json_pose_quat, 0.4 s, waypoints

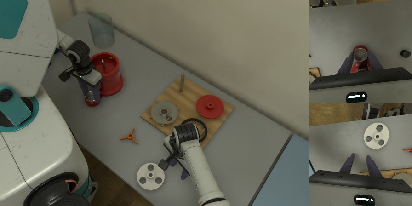R 397 -201 47, 0 0 -100, 0 100 0, 48. L 315 269 33, -2 -1 -100, -32 95 0, 54. Base. Camera 116 -437 996, 33 45 -83, 80 -60 0
{"right": {"position": [0.397, -0.201, 0.047], "rotation": [0.000, -0.001, -1.000, 0.001], "gripper": 0.048}, "left": {"position": [0.315, 0.269, 0.033], "rotation": [0.009, 0.161, -0.987, 0.003], "gripper": 0.054}, "base": [0.000, 0.000, 0.000]}

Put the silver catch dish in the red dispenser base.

{"right": {"position": [0.397, -0.200, 0.047], "rotation": [0.001, -0.001, -1.000, 0.000]}, "left": {"position": [0.315, 0.268, 0.030], "rotation": [0.010, 0.161, -0.987, 0.000], "gripper": 0.040}}
